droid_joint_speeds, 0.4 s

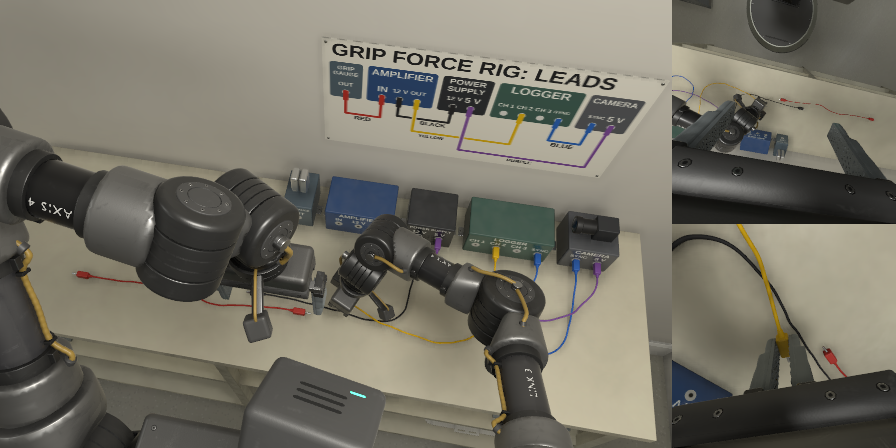R joints 64 3 -85 74 -74 -26 87, 501 22 61, 7 16 -98, -92 39 0, 13. L joints 145 18 -89 126 -67 52 -150, 304 89 547, 0 0 -100, 0 100 0, 110. Torso joints 845. Base. Camera 57 -42 1235, 47 9 -88, 18 -98 -1

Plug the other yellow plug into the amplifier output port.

[0.10, -0.06, 0.00, -0.27, 0.04, 0.05, 0.37, 0.93, 0.01, 0.00, 0.00, -0.01, 0.00, 0.01, -0.01, 0.00, -0.003, 0.000, 0.000, 0.000]
